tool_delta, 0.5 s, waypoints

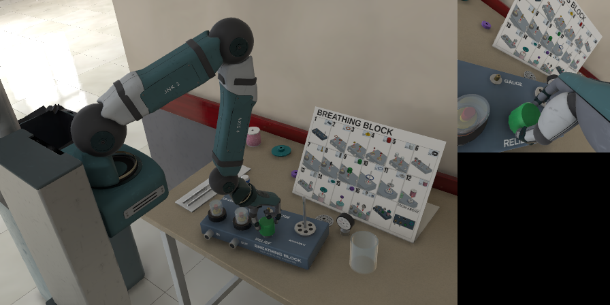R 7 900 1001, 0 100 0, 93 0 37, 26, tips 14 17 125, 14 72 126, 6 44 69. Base. Camera 996, -6 54 84, 99 12 0

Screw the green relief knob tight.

R500500499500500500502t481501499i519499500m500500499 B500500501
